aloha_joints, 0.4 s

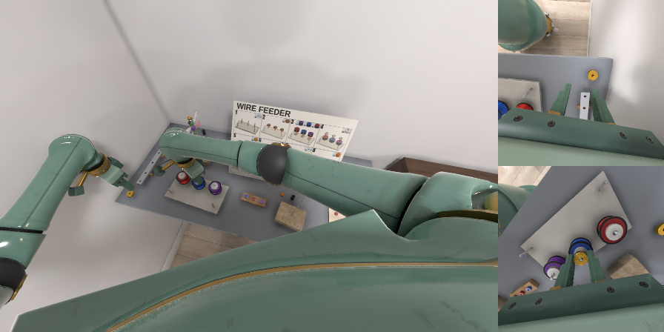R joints 57 -16 -72 47 77 -102 148, 449 100 73, 0 0 -100, 85 53 0, 25. L joints 35 39 -32 83 86 -116 18, 477 350 92, 0 0 -100, 64 77 0, 38. Torso joints 418. Base. Head -15 58. Camera 108 -18 640, 51 -14 -85, -26 -97 0
[0.619, 0.676, -0.555, 1.447, 1.497, -2.032, 0.322, 0.34, 0.994, -0.271, -1.251, 0.819, 1.345, -1.778, 2.588, 0.22, 0.418, 0.000, 0.000, 0.000, -0.262, 1.012]

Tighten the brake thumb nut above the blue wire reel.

[0.619, 0.676, -0.555, 1.446, 1.497, -2.032, 0.321, 0.34, 0.992, -0.272, -1.248, 0.821, 1.339, -1.781, 2.642, 0.00, 0.418, 0.000, 0.000, 0.000, -0.261, 1.012]
